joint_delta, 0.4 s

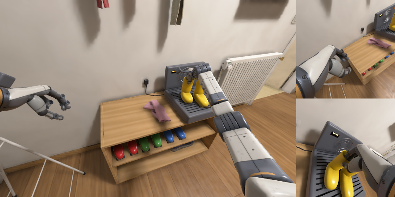R joints 66 38 -21 50 19 -56 21, 657 -480 215, 31 -18 -93, 81 -47 36, 0, tips 14 42 123, 22 54 125, 4 53 125, -10 43 56, -22 41 51. L joints 55 30 -7 110 58 -105 29, 482 152 300, 7 -36 -93, -97 20 -15, 27, tips 15 -26 124, 24 -68 126, 6 -68 125, -10 -40 66, -22 -39 60. Torso joints 310. Head -19 36. Camera 123 -28 558, 77 -26 -59, -32 -95 0

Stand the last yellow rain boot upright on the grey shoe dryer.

R498499500496499500500500t500503499i500499500m500499499r500500500l500500501 L515503456501505521516515t500508500i500494500m500492500r500500499l500500500
